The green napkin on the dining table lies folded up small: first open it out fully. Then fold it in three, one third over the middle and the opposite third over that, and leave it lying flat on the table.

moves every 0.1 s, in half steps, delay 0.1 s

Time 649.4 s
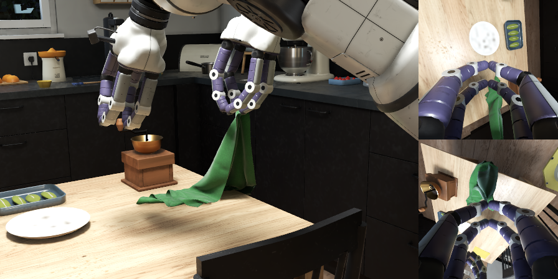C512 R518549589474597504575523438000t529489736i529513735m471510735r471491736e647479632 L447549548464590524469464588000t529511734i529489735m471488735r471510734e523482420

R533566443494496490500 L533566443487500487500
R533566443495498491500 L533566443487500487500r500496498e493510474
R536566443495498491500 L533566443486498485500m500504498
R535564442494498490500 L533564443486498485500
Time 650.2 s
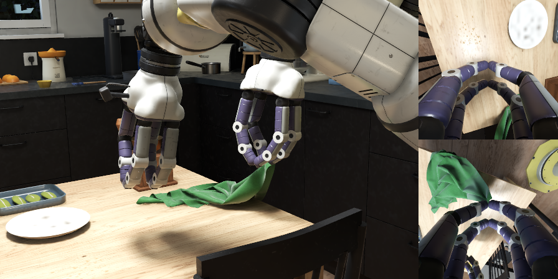C512 R533578563485599498578511439000t529489736i529513735m471510735r471491736e643484632 L463577522479597509463484591000t529511734i529489735m471488734r471511734e519488404

R540562438496484493500 L533564443489520490500i500504499e492520463
R539560441496482493500 L533562447489524490500e493520465
R537554442496480493500 L534556449489524493500i500504498
R533548447494482494500 L529550452490522495500t500498499
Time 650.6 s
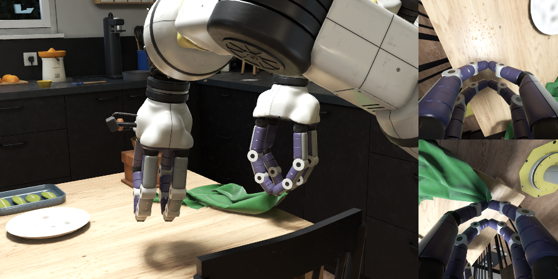C512 R542591550490599495585506448000t529489736i529513735m471510735r471491736e639487631 L471591510485599505477492597000t529511734i529489735m471488734r471511734e518492395

R533544454494484494500 L526544458491522494500m500503498
R526534461497486495500 L523536465491518494500
R521528469497488495500 L520528471492516495500i500503499
R514520477497492495500t500523488i500468484m500468483r500533482 L514520480495512496500t500499499
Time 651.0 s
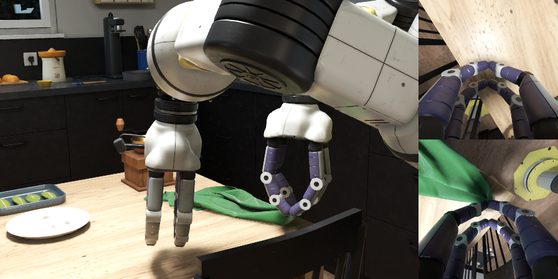C512 R549600540494599492591502459000t529489736i529513735m471510735r471491736e635492630 L477600501488599501492498600000t529511734i529489735m471488734r471510734e517496388

R509510488t500525487i500467483m500466482r500534481 L510510489496506498500m500503499
R504504495499498498500t500520491i500474488m500473487r500527487
Rt500514494i500482492m500481492r500519491
Ri500482493m500482492r500519492 Lt500498499
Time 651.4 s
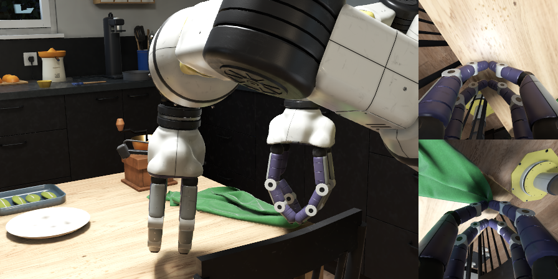C512 R550602538496600491592500462000t529489736i529513735m471510736r471491736e633494629 L478602499489599500496500600000t529511734i529489735m471488734r471510734e516498387

hold
hold
Rr500519491
Lr500498499
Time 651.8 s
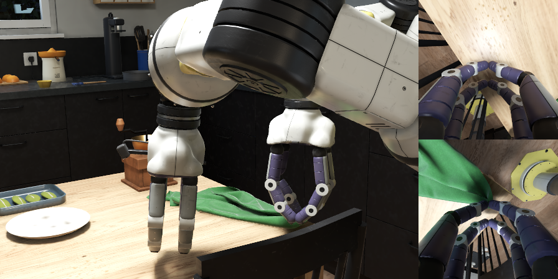C512 R550602538496599491592500462000t529489736i529513735m471511736r471491736e633494629 L478602499490599499496500600000t529511734i529489735m471488734r471510734e516498387

L499490514501504502500t500502499i500499499m500499499r500502499
L499476533501508502500t500514500i500487500m500487500r500514500e503484528
L499466557499512503500t500524501i500476501m500477501r500524501
L500464573499514505500t500522501i500476501m500477501r500524501
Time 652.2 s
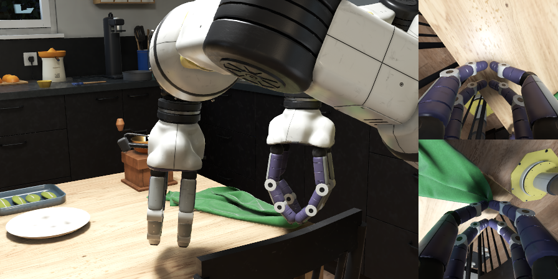C512 R550602538496599491592500462000t529489736i529513735m471511736r471491736e633494629 L478599504489599500500500600012t529520734i529482734m471482734r471517734e517496389

L499468583500516507500i500485500m500486500r500515500
L500470593502518508500t500503500i500495500m500495500r500506500
R500500500498500501500 L501476598502518508500i500499500r500501500e504486580
L500480600502520508500e506488583
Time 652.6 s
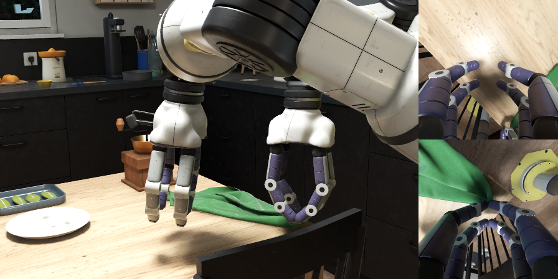C512 R550602538496600491592500462000t529489736i529513735m471511736r471491736e633494629 L478592522485599502513500599048t529537734i529463735m471464734r471537734e516493405

L500484600502520508500t500499500i500501500m500501500r500499500e506496580
L500490600505518509500e506502576
L498494602505518509500e507504573
L500494600505518509500t500499500i500501500m500501500r500499500
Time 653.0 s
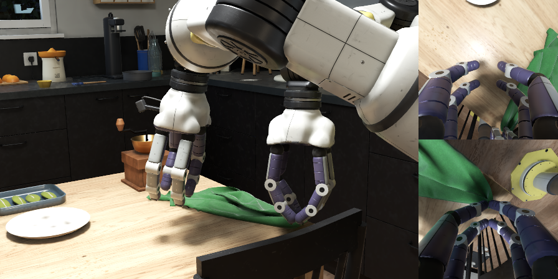C512 R550602538496599490592500462000t529489736i529513735m471511736r471491736e633494630 L478589545482598504527501596046t529536734i529464735m471464735r471536734e518492424

L500498600505520509500
L498504602506520510500
L499508599506518510500
L501508602508520509500
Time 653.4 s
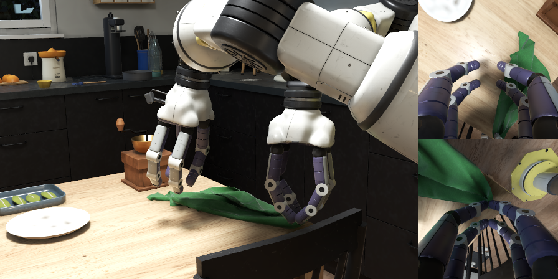C512 R550602538496599490592500462000t529489736i529513735m471511736r471491736e633494630 L477588567478597508540501592044t529535734i529465735m471465734r471535734e520496443

L500512596508518509500e514520566
L498514585507516508500e516518558
L500514570507514508500
L499512557507512508500
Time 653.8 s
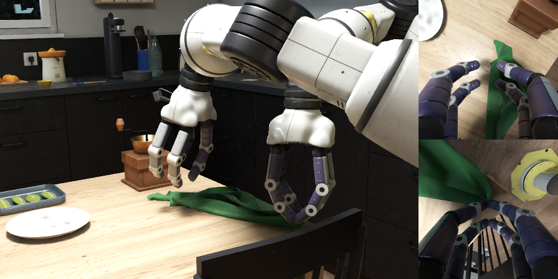C512 R550602538496599490592500462000t529489736i529513735m471511736r471491736e633494630 L478591587477596514552501585044t529535734i529465735m471465734r471535734e523501459

L498510536506508506500
L497504514
hold
hold
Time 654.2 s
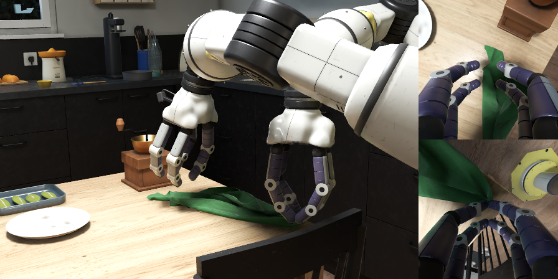C512 R550602538496599490592500462000t529489736i529513735m471511736r471491736e633494630 L477593594475595516556501583044t529535734i529465735m471465734r471535734e525504465

hold
L492514502500494500500
L484528505500488500500
L482542509500484500500
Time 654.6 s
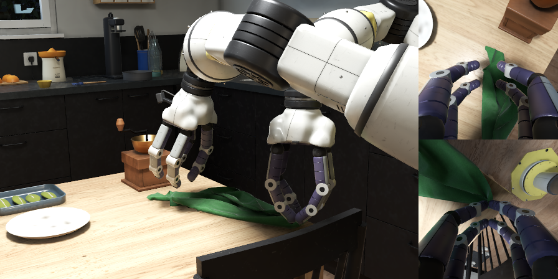C512 R550602538496599490592500462000t529489736i529513735m471511736r471491736e633494630 L476594594474595516553500585044t529535734i529465735m471465734r471535734e525505465

L484544505500484500500
L489540502501490502500
L494536501
L497530502
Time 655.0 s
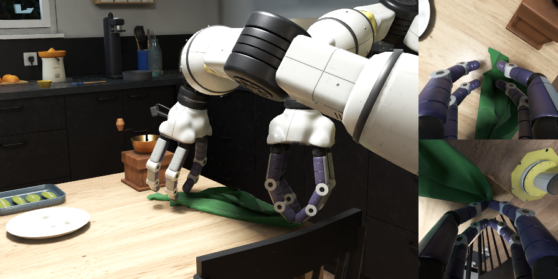C512 R550602538496599490592500462000t529489736i529513735m471511736r471491736e633494630 L473603595473595514545500589044t529535734i529465735m471465734r471535734e525510469

L499520503
L500510500
L500502500500500500500
L500500500
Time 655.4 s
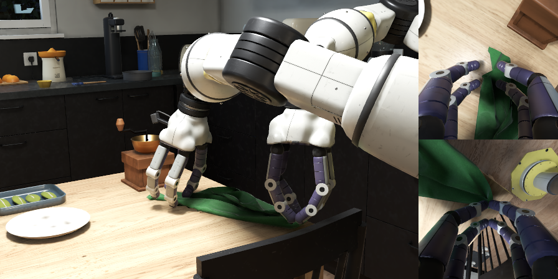C512 R550602538496599490592500462000t529489736i529513735m471511736r471491736e633494630 L473607595472595514545500589044t529535734i529465735m471465734r471535734e524512470

hold
Lt500499500i500502500m500501500r500499500
Lt500495500i500506500m500505500r500495500
hold
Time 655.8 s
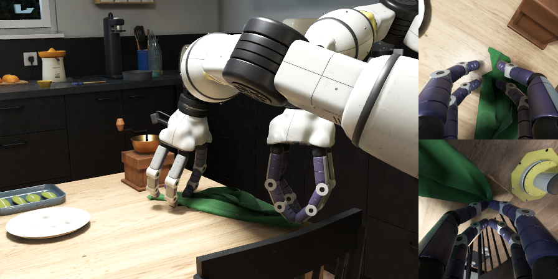C512 R550602538496599490592500462000t529489736i529513735m471511736r471491736e633494630 L473607595472595514545500589043t529534734i529466735m471465734r471535734e524512470

Lt500496500i500506500m500505500r500496500
Lt500496500i500506500m500505500r500495500
Lt500496500i500506500m500505500
Lt500496500i500506500m500505500r500496500
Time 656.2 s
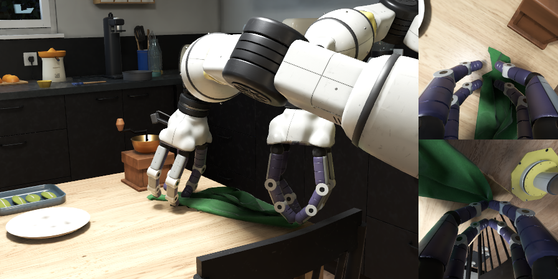C512 R550602538496599490592500462000t529489736i529513735m471511736r471491736e633494630 L473607595473595514545500589029t529528734i529473735m471472734r471529734e524512470

Lt500496500i500506500m500505500r500495500
Lt500496500i500506499m500505500
Lt500496500i500506499m500505500r500495500
Lt500496500i500505500m500505500r500495500
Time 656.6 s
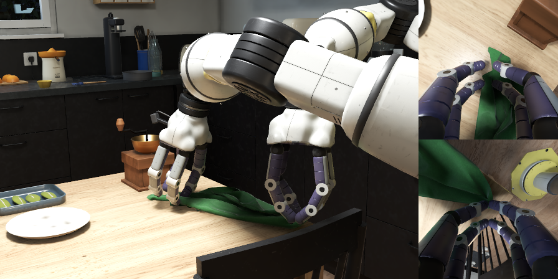C512 R550602538496599490592500462000t529489736i529513735m471511736r471491736e633494630 L473607595473595514545500589017t529523734i529481735m471478734r471523734e524512470

Lt500496500i500504500m500505500r500495500
Lt500496500i500504500m500505500r500495500
Lt500496500i500505500m500505500r500495500
Lt500496500i500505500m500505500r500495500
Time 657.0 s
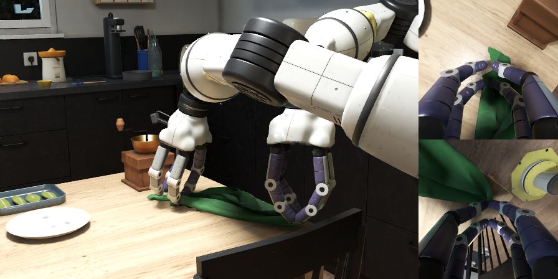C512 R550602538496599490592500462000t529489736i529513735m471511736r471491736e633494630 L473607595473595514545500589006t529518734i529486734m471483735r471518734e524512470

Lt500496500i500505500m500505500r500495500
Lt500496500i500505500m500505500r500495500
Lt500496500i500505500m500505500r500495500
Lt500495500i500505500m500506500r500494500
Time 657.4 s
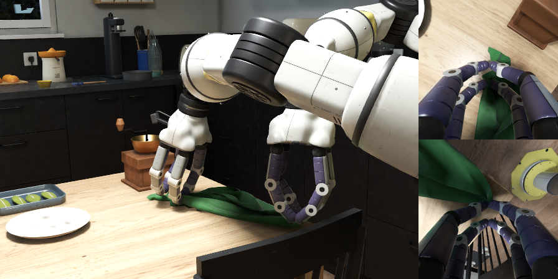C512 R550602538496599490592500462000t529489736i529513735m471511736r471491736e633494630 L473607595473595514545500589000t529514735i529491735m471488735r471514735e524512470

Lt500494500m500507499r500493499
Lt500493499m500503498r500497498
Lt500492499r500497498
Lt500492496i500513494m500514494r500486494
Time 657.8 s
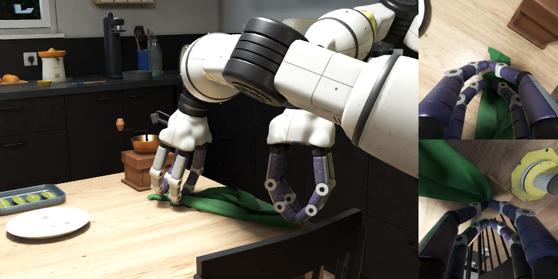C512 R550602538496599490592500462000t529489736i529513735m471511736r471491736e633494630 L473607595473595514545500589000t529511736i529490737m471488736r471514736e524512470

Lt500485492i500525488m500525489r500475489
Lt500477488i500536481m500536483r500464483
Lt500476487i500537480m500538480r500462481
hold
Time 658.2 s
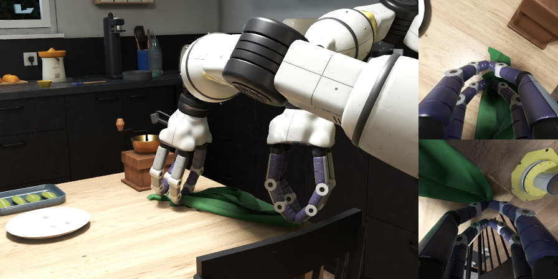C512 R550602538496599490592500462000t529489736i529513735m471511736r471491736e633494630 L473607595473595514545500589000t529510735i529491736m471488736r471513736e524512470

Lt500476488
hold
hold
hold
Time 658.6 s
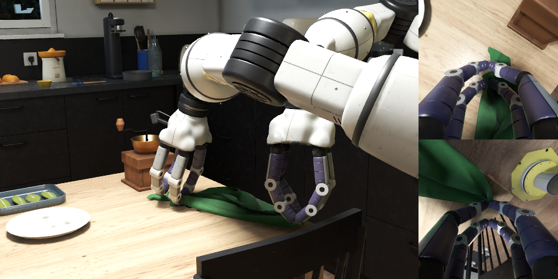C512 R550602538496599490592500462000t529489736i529513735m471511736r471491736e633494630 L473607595473595514545500589000t529510735i529491736m471488736r471513736e524512470

hold
hold
hold
hold
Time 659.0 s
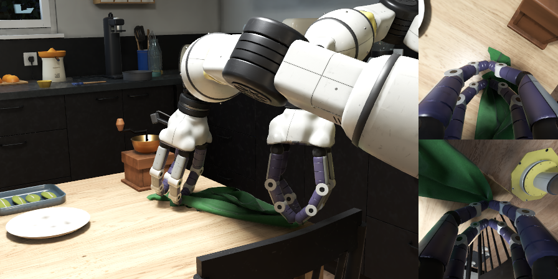C512 R550602538496599490592500462000t529489736i529513735m471511736r471491736e633494630 L473607595473595514545500589000t529510735i529491736m471488736r471513736e524512470

hold
hold
hold
hold
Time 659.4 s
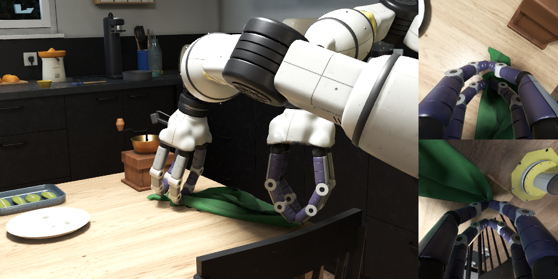C512 R550602538496599490592500462000t529489736i529513735m471511736r471491736e633494630 L473607595473595514545500589000t529510735i529491736m471488736r471513736e524512470

hold
hold
hold
hold
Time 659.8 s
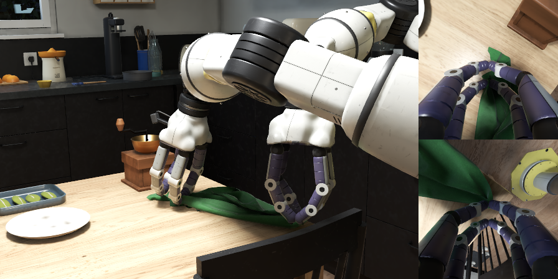C512 R550602538496599490592500462000t529489736i529513735m471511736r471491736e633494630 L473607595473595514545500589000t529510735i529491736m471488736r471513736e524512470

hold
hold
hold
hold
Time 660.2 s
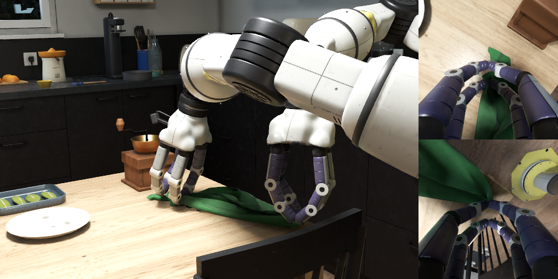C512 R550602538496599490592500462000t529489736i529513735m471511736r471491736e633494630 L473607595473595514545500589000t529510735i529491736m471488736r471513736e524512470

hold
hold
hold
hold
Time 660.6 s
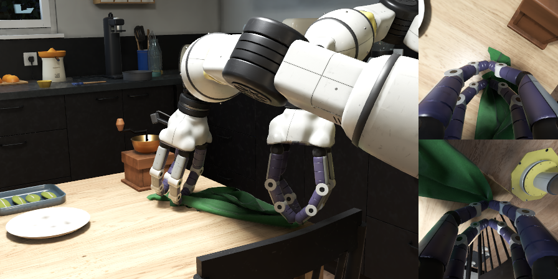C512 R550602538496599490592500462000t529489736i529513735m471511736r471491736e633494630 L473607595473595514545500589000t529510735i529491736m471488736r471513736e524512470

hold
hold
hold
hold
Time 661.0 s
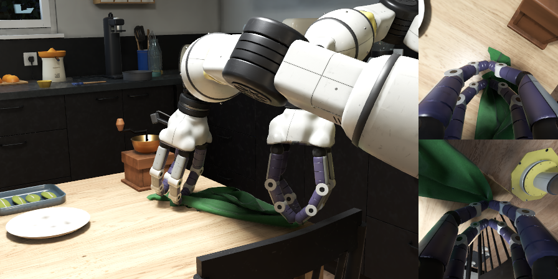C512 R550602538496599490592500462000t529489736i529513735m471511736r471491736e633494630 L473607595473595514545500589000t529510735i529491736m471488736r471513736e524512470

hold
hold
hold
hold
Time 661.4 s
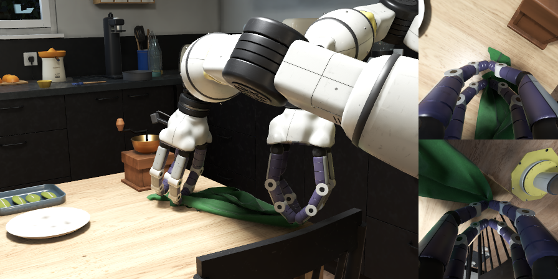C512 R550602538496599490592500462000t529489736i529513735m471511736r471491736e633494630 L473607595473595514545500589000t529510735i529491736m471488736r471513736e524512470

hold
R498484504501500502500 L499482494502498499500
R497468507 L495462489503496498500
R495454510502498503500i500480492m500480491r500521491 L490444480504494495500
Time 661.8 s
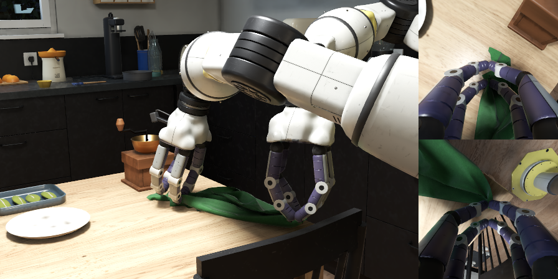C512 R550600538495599490592501461000t529489736i529513735m471511736r471491736e634494630 L473605594473595514544499590000t529510735i529491736m471488736r471513736e524511469

R490448518503498505500i500482492m500481492r500519491 L484440474504492495500
R483440526503498505500 L475432473506488494500e500470472
R482434532503498505500 L470422474508486493500e502468476
R480430536502498508500t500516493i500479491m500478490r500522490 L460418473508484493500
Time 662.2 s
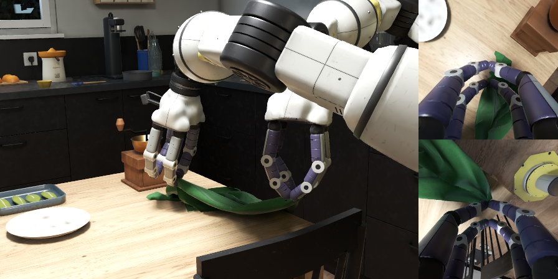C512 R547588543492599492593505463000t529489736i529513735m471511736r471491736e638489631 L469590589474595517538494592000t529510735i529491736m471488736r471513736e523505463

R477430540502498508500t500518492i500476489m500475488r500526488e526472505 L449420470508480493500
R475432543504498507500t500520490i500473487m500472486r500529485 L446422469509480492500
R473434544504496507500t500522489i500470485m500469484r500532483 L447424471509480495500
R471430548504496507500t501525488i500467483m500466482r500534481 L447420471510478497500
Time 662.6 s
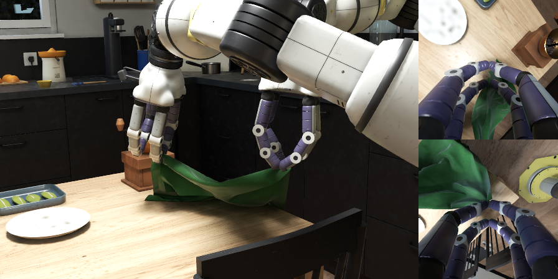C512 R542573552486599494593511465000t529489736i529513735m471511736r471491736e643484633 L458573583477595520524485596000t529510735i529491736m471488736r471513736e523501458

R471430553504498507500t501526487i500465482m500465481r500536480 L453420477512478497500
R465426558503498510500 L449420474512478497500
R465430558503498510500 L453424477511478498500
R462430565505498509500 L455424480512476500500
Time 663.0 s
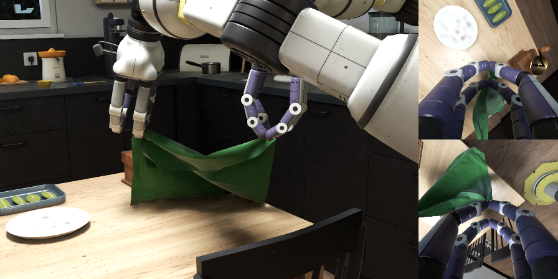C512 R535557564481598495593517468000t529489736i529513735m471510736r471492736e648482635 L448555577477594525507476597000t529510735i529491736m471488736r471513736e523497455

R462430565505498509500e513484499 L461424482514476501500
R460432566503498510500e513486499 L465426484514478501500
R462434568503498510500 L468432486513480502500
R459438572503498510500 L469438491513478502500
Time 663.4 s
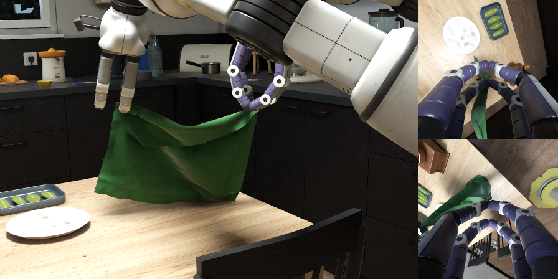C512 R526541578475597496593522470000t529489736i529513735m471510736r471492736e650479635 L439539573474592530490466594000t529510735i529491736m471488736r471513736e525494454

R458438570505498511500 L471440492514478503500
R457442573506500510500 L478442495514478503500
R456444574506500510500 L481448495514478503500
R454450575505498511500 L485456498513478506500
